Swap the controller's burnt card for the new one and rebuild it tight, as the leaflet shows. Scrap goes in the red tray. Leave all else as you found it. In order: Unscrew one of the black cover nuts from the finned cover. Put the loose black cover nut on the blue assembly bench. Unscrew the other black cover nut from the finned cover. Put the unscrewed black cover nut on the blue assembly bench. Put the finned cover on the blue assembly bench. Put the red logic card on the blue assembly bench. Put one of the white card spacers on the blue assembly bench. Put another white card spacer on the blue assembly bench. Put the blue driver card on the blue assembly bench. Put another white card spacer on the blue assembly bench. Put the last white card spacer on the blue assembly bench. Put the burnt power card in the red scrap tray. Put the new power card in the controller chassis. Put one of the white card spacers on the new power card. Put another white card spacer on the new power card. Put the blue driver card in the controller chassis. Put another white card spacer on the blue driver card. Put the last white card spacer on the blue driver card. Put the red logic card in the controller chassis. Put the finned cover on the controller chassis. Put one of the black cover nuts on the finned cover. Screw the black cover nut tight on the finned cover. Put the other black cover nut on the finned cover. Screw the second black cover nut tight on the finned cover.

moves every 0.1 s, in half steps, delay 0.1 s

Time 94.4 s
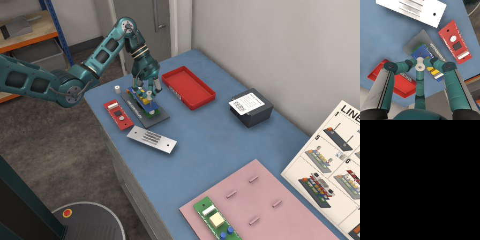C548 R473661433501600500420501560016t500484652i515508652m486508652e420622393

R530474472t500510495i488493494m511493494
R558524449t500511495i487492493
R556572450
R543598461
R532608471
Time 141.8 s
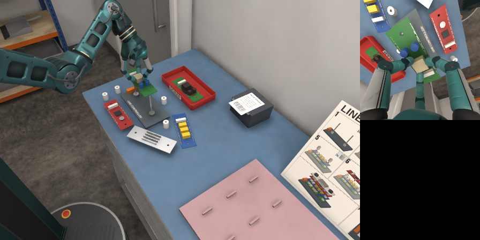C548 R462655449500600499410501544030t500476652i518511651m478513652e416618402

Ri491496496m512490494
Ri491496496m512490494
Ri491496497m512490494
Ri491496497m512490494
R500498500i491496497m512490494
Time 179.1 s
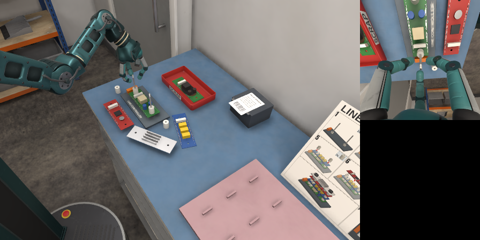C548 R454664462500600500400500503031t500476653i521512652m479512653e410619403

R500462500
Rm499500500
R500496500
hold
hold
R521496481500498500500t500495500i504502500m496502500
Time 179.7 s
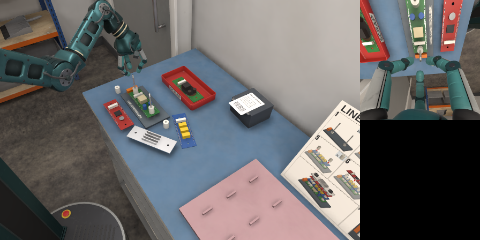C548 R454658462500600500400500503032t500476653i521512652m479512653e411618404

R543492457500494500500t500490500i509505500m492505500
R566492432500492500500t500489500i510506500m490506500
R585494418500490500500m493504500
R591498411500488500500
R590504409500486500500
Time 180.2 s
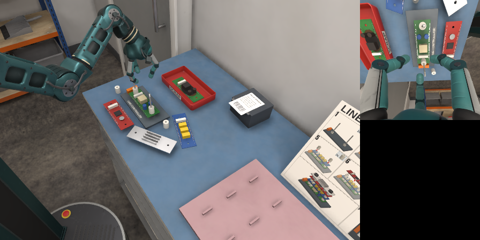C548 R467656449500600500400500498053t500465653i530517652m470517653e416622396

R590516409500486500500
R589528412499486498500
R582546416499486498500
R578560424500488500500
R565582435500488500500
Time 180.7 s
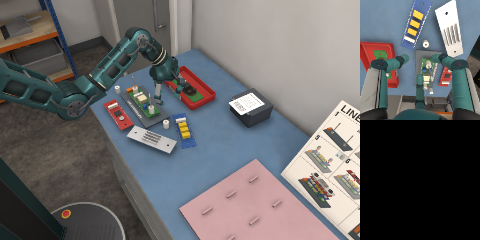C548 R491662425500600500401500485055t500464653i531518652m469518653e425626382

R552594447501488497500
R533588466501492497500
R518566484501494497500
R507536496
hold
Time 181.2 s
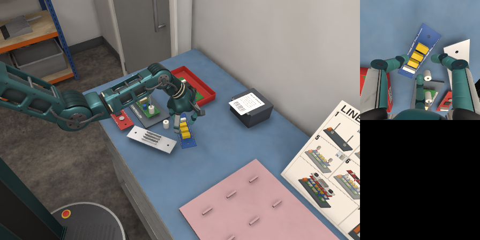C548 R503684413500600500403500476055t500464653i531518652m469518653e429626375

hold
R498500501
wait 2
R500500500
hold
R499502498
R499512498
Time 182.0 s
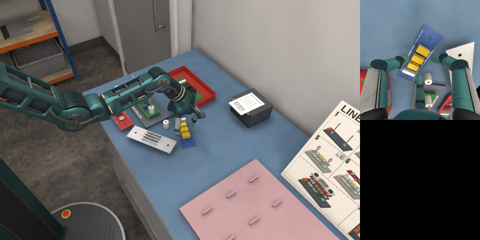C548 R503685413501600500403501475055t500464653i531518652m469518653e429627374

R500522500499500503500
R500524500
R500520500
R500512500
hold
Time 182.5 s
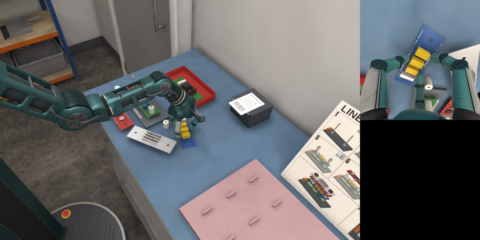C548 R503690412499600500403499475055t500464653i531518652m469518653e430626375

hold
R500500500t500504500i498499500m503498500
R500502500t500509500i493496500m508496500
Rt500513500i490494500m511494500
Rt500513500i490494500m511494500
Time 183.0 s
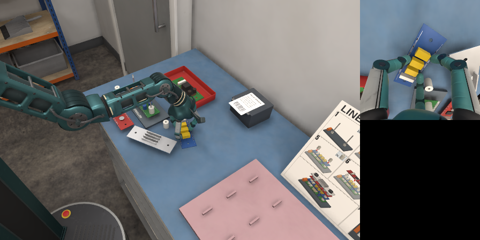C548 R503691413499600500403499475046t500470653i528516652m473515653e430626375

R500500500t500499499i489494500m500500499
Ri488493499
Rt500509497i496497498m507496498
R502498499t500516497i494497496m511493497
R500478500t500519495i491495494m515491495
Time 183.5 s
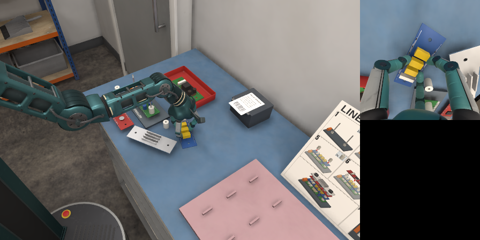C548 R503691413499600500403499475037t500470654i521512654m477513652e430626375

R496454501t500518494i488493493m514492494
R483432512500496500500i489493494
R468420525500492500500i490494495
R455414536500490500500i491494496
R446412541500488500500
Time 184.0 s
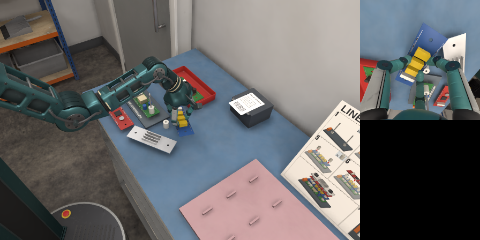C548 R498675416500600500404500472034t500471654i520511652m479512652e427627375

R440416547498486501500
R433424552498484501500
R424440558501482502500t500519493i492494496
R416460565501480502500i492494496
R413484568499478503500i492493496
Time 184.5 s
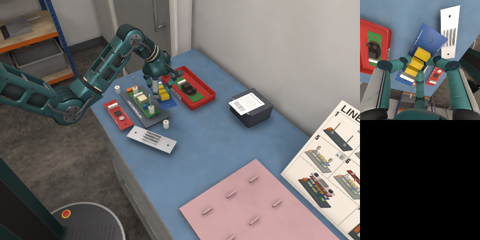C548 R481656430501600500409501458034t500471654i520512652m479512652e422628381

R416500565498478501500i492493496
R433508552500482500500i492493497
R453510536503488501500i493493497
R477506518i493493497
R493502504501498502500i493493496
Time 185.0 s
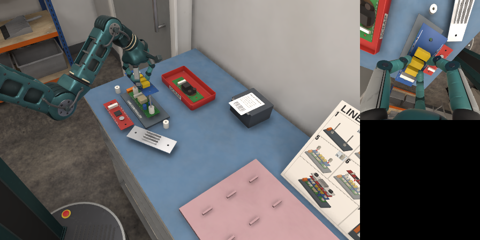C548 R463656444500600500417500445034t500471654i520512652m479512652e414629386

Ri493493496m512492494
Ri493492496m512492494
Ri493492497
Ri493492497
Ri493492497
Ri493492496m512492494
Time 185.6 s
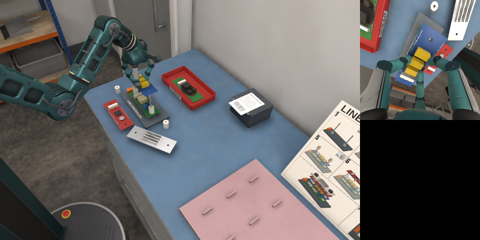C548 R463657444500600500417500444034t500471654i520512652m479512652e414629387

R500500500502500499500i493492496m512492494
R497504499507502496500i493492496m512492494
R497506499513502494500i493492496m512492494
R497508499511502494500i493492496m512492494
R499510498i493492496m512492494
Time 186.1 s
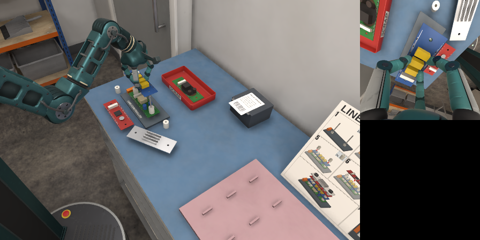C548 R463657444502600505417505445034t500471654i520512652m479512652e412631384

R500510500i493492496m512492494
R500510500i493492496m511492494
R500510500i493492496m511492494
R500510500i493492496m511492494
R500510500i493492496m511492495
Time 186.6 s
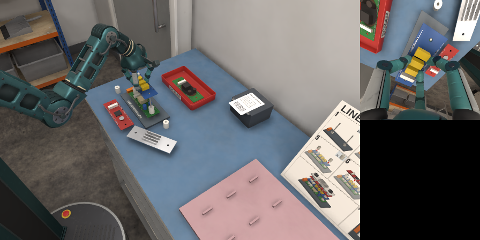C548 R463660444504600507416507446034t500471654i520512652m479512652e411632382

R500510500i493492496m511492495
R500510500i493492496m511492495
R500510500i493492496m511492494
R500510500i493492496m511492494
R499510498i493492497m511492495
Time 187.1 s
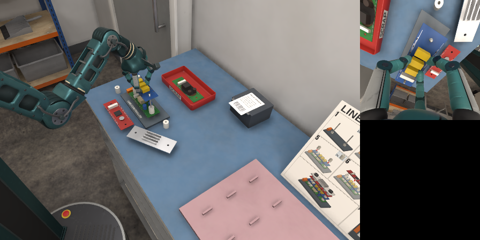C548 R463663444504600507416507446034t500471654i520512652m479512652e410632382

Ri494493497m511492495
Ri494493497m511492495
R501500502500500500500i494493497m511492495
Ri494493497m511492495
Ri493493497m511492495
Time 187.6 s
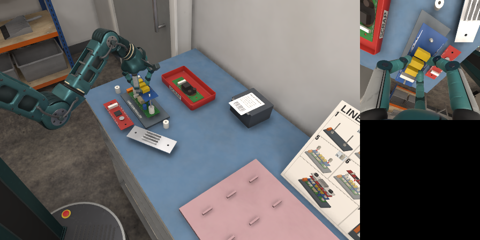C548 R463663444504600507416508446034t500471654i520512652m479512652e410633381

Ri493493497m511492495
Ri493493497m511491495
Ri493493497m511491495
R502502499i493493497m511491495
Rt500520492i493493496m511491494
Ri493493496m511491494
R504502501i493493496m511491494
R503502503i493493497m511491495
R501502504i493493497m511491495
R499502504i493493497m511491495
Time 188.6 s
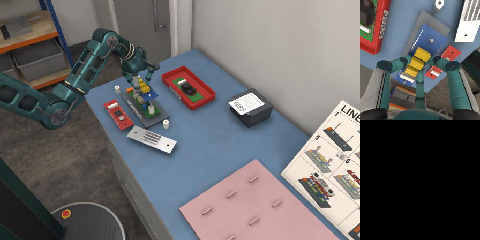C548 R463663444504600507416507445034t500471654i520512652m479512652e410633381

R497502503i493493497m511491495
R496502501i493493497m511491495
R497504499i493493497m511491495
R499504496i493493497m511491495
R503502497i493493497m511491495
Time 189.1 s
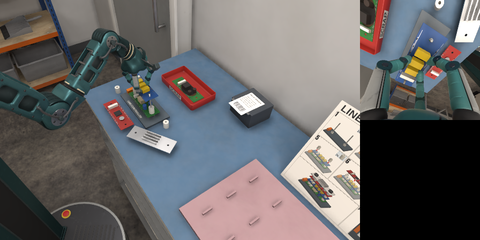C548 R463663444505600507416508446034t500471654i520512652m479512652e410633381

R506504498i493493497m511491495
R506500504i493493496m511491494
R501500504i493493496m511491494
R499502503i493493496m511491494
R499504503i493493497m511491495
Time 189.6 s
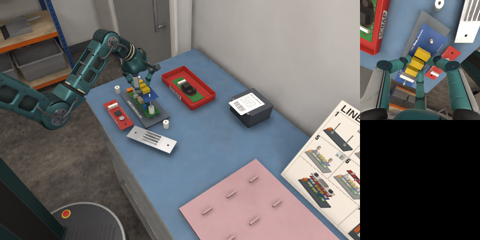C548 R463664444504600507416507445034t500471654i520512652m479512652e410633381

Ri493493497m511491495
Ri493493497m511491495
Ri493493496m511491494
Ri493493496m511491494
Ri493493496m511491494
Ri493493497m511491495
Ri493493497m511491495
Ri493493497m511491495
R500512500i493493496m511491494
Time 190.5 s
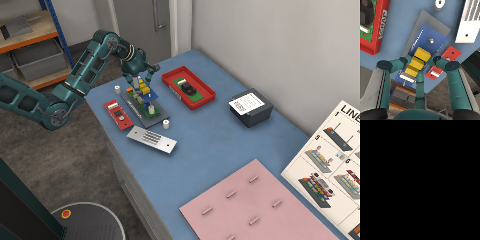C548 R463664444504600507416507445034t500471654i520512652m479512652e410633381

R500530500i493493496m511491494
R500548500i493493496m511491494
R501554502i493493497m511491495
R500548500i493493497m511491495
R500532500i493493497m511491495
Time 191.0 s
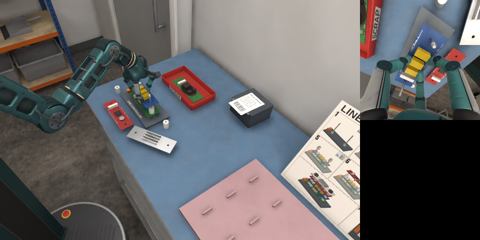C548 R463673444504600507416507445034t500471654i520512652m479512652e408634379

R500518500i493493496m511491494
Ri493493496m511491494
Ri493493497m511491494
Ri493493497m511491495
Ri493493497m511491495
Rt500510497i497496499m506495498
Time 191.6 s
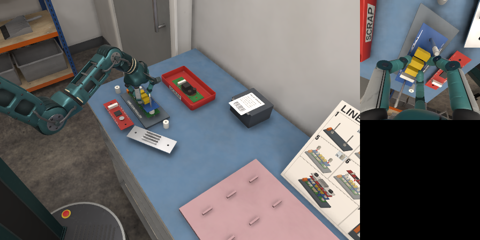C548 R463677444504600507416508446034t500471654i520512652m479512652e407635378

R500502500t500499500i499500500m501500500
Ri501500500m499500500
R501502502t500499500i502501500m498501500
Rt500499500i503501500m498501500
Rt500498499i503502500m497502500
R501494502t500494498i509505500m491505500
R502482499i513507501m489507500
R502474499t500497499i510506501m492505500
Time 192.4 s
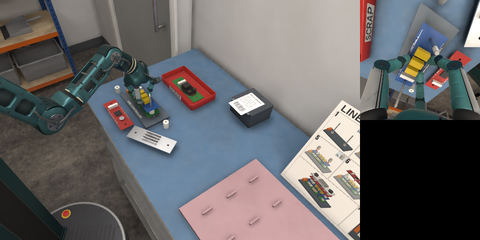C548 R463677444504600507416508446044t500466654i524514651m475514652e408634378

R499472498i504502501m497502501
R500478500t500501500
R500490500m501499500
hold
hold
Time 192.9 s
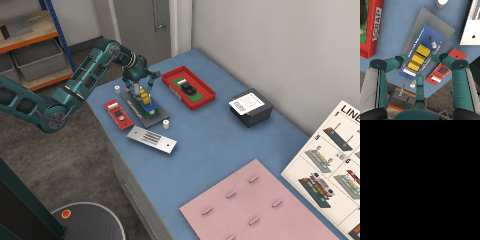C548 R463671444504600507416508446058t500463653i532519653m468519653e408634379

R515486508503510501500t500503500i497498500m503498500
R532472515505522503500t500509500i492496500m507496500
R546462519508528504500t500507500i495497500m505497500
R552464517508532504500t500505498i494497498m506497498
R551468513506534504500t500502500i498499500m502499500
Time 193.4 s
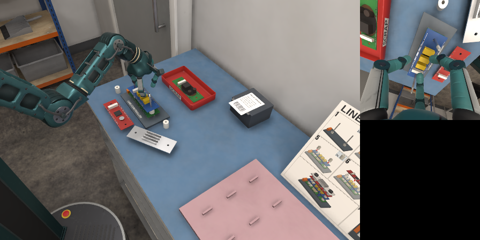C548 R469667447504599510410508457044t500470653i527515653m473515652e413631383

R546474506506536504500t500504500i496498500m504498500
R541482497504536505500
R537490492504534505500t500501500i499499500m501500500
R535496486502534506500t500504498i495497498m505497498
R532504481500536506500t500501500i498499500m501499500
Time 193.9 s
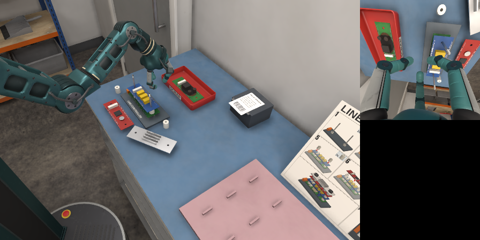C548 R481661448503599514401504489035t500475652i523513652m477513652e421624390

R527512474499536504500t500502499i497498499m503499499
R524518469499536504500t500505499i494497498m506497498
R520526464497536505500t500499501i501500501m500500501
R517532461495536504500t500501500i498499500m502499500
R510538455493534504500t500497501i504502502m497502502
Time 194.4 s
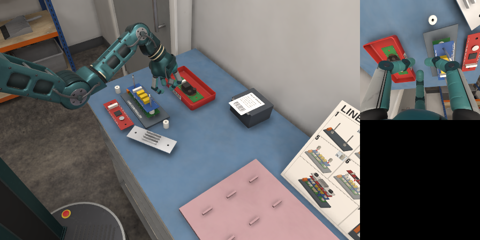C548 R488664440502599513403499522025t500479651i518510651m482510651e425621390

R505544450491534505500
R498554444489534504500t500498501
R495556439489532504500
R492552444490528503500
R492540456492522502500
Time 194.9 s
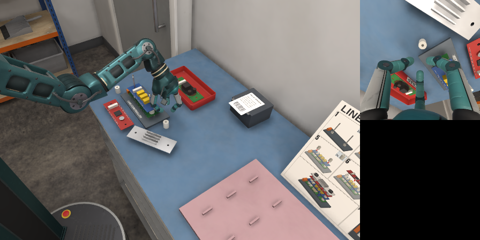C548 R489677426501600504414499552032t500476652i521512653m480512652e426623387

R494522477494512502500
R498508492
hold
hold
hold
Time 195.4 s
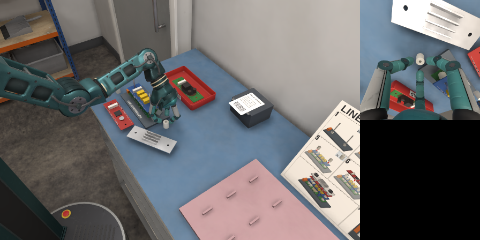C548 R488683420500600500420500560032t500475653i521512653m479512652e425624386

R497512499
R497524499
R497526499
R500520500
hold
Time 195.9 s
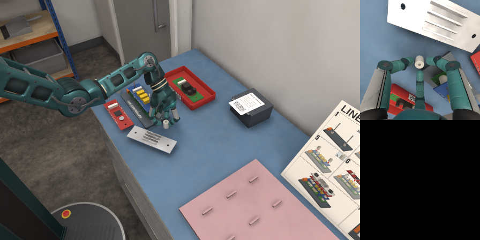C548 R487687420500600500420500560032t500475653i521512653m479512652e425624386

hold
hold
hold
R500502500t500503500i497498500m502499500
Rt500505500i495497500m504498500
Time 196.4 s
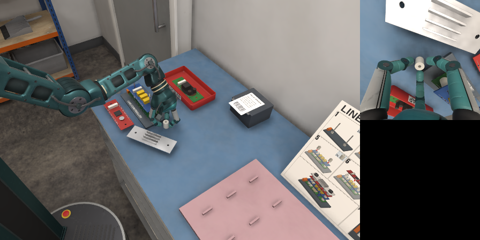C548 R487688420500600500420500560032t500476653i521512653m479512652e425624386

Rt500505500
R500500500t500505500i495497500m504497500
Rt500505500i495497500m504497500
R500498500t500502500i498499500m502499500
R500480500t500504498i494497497m505497497
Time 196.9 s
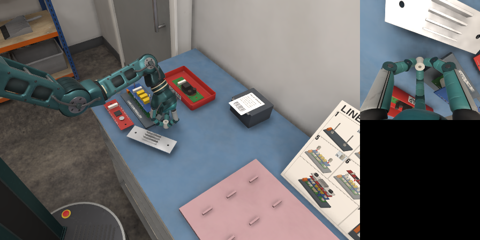C548 R487688420500600500420500560019t500482653i515509653m484509653e425624386

R498456501t500508495i489494493m510494494
R494434506t500511494i486492491m513492492
R485418513i487493493
R477404520m512493494
R470402525m511493494
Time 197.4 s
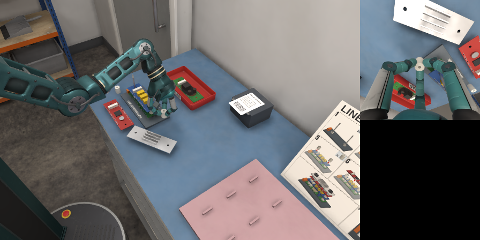C548 R485672422500600500420500560016t500483652i513508652m486508651e424624386

R461408536
R455422542
R458452539
R469480529
R480494517
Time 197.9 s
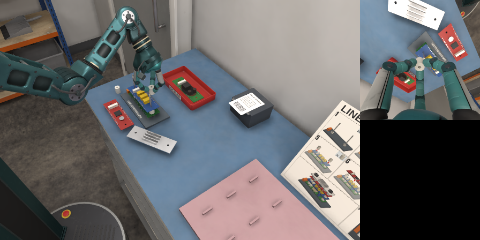C548 R475653431500600500420500560016t500483652i513508652m486508651e423621393

R489498510
hold
hold
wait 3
R500502500
R500504500
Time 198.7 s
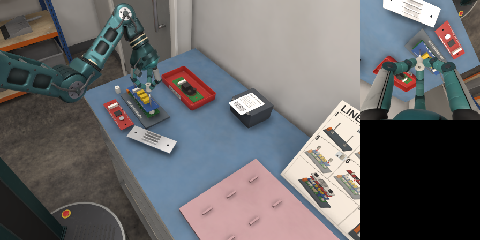C548 R473653433500600500420500560016t500483652i513508652m486508651e422620395

R498508501
R498510501
R498512501
R500512500
R500512500i489492493m511492494
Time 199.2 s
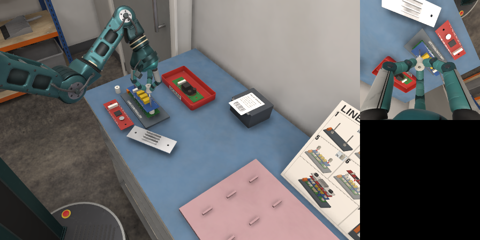C548 R473655433500600500420500560016t500483652i513508652m486508651e421620395

R500510500i489492493m511492494
R500510500i489492493m510492494
R500510500i489492494m510492494
R500510500i489492494m510492494
R500510500i489492494m510492494
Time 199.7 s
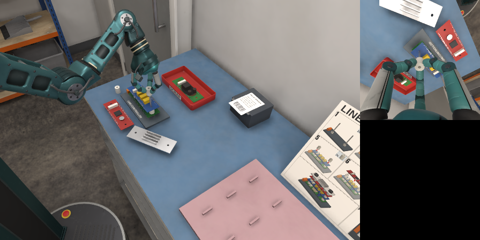C548 R473658433500600500420500560016t500483652i513508652m486508651e421621394

R500510500i489492493m510492494
R500512500i489492493m510492494
R500512500i489492493m510492494
R500510500i489492494m510492494
R500508500i489492494m510492494
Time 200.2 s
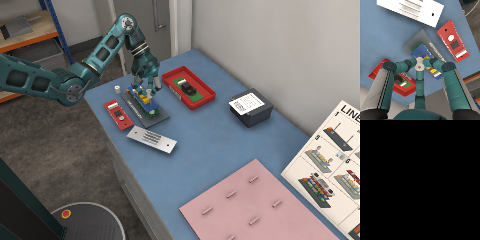C548 R473661433500600500420500560016t500483652i513508651m486508651e420622394

Ri489492494m510492494
Ri489492494m510492494
Ri489492494m510492494
R503502501500500500500i489492494m510492495
Ri489492494m510492494
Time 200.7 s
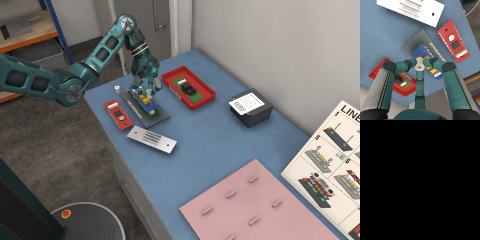C548 R473661433500600500420500560016t500483652i513508651m486508651e420622394

Ri489492494m510492494
Ri490492494m510492494
Ri489491494m510492494
Ri489491494m510492494
Ri489491494m510492494
Ri489491494m510492495
R502500499i489491493m510492494
Ri489491493m510492494
